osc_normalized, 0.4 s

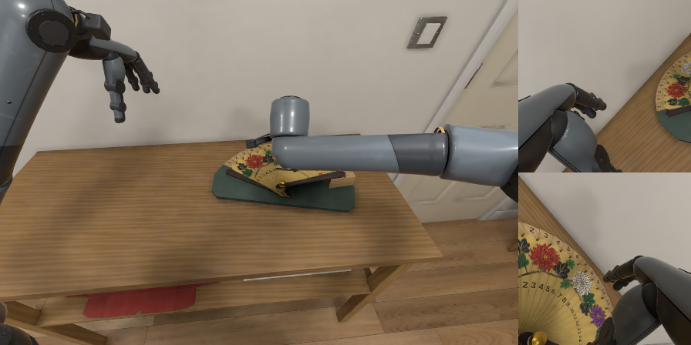R 631 -6 156, 13 -26 -96, 98 20 8, 96, tips 17 -13 122, 29 106 123, 6 107 125, -13 40 67. L 516 319 346, 0 0 -100, -100 0 0, 96, tips 17 13 122, 29 -106 123, 6 -107 125, -18 -107 121. Base. Head 8 45. Camera 130 12 569, 70 10 -71, 14 -99 0

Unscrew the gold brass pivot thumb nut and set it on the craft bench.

[-0.118, 0.068, -0.058, 0.253, 0.085, -0.637, -1.00, 0.000, 0.000, 0.000, 0.000, 0.000, 0.000, 0.000, 0.000, 0.000, 0.000, 0.000, 0.000, 0.000, 0.000, 0.000, 0.000, 0.000, 0.000, -1.00, 0.000, 0.000, 0.000, 0.000, 0.000, 0.000, 0.000, 0.000, 0.000, 0.000, 0.000, 0.000, 0.000, 0.000, 0.000, 0.000, 0.000]
